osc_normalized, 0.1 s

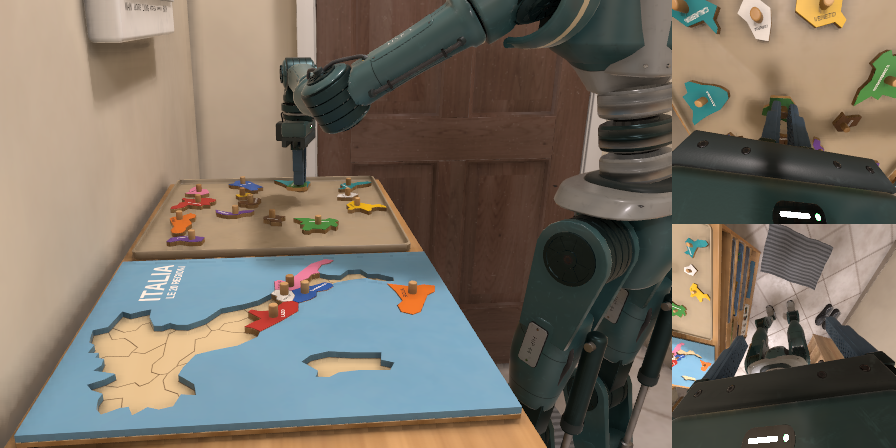R 332 -120 386, 0 0 -100, 0 -100 0, 110. L 507 314 62, 1 0 -100, -71 70 0, 10. Base. Camera -531 973 375, 77 -55 -32, -59 -81 0

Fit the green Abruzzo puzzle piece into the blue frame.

[0.000, 0.000, 0.000, 0.000, 0.000, 0.000, -1.00, -0.088, 0.070, 0.052, -0.004, 0.000, -0.021, 0.99, 0.000, 0.000, 0.000]
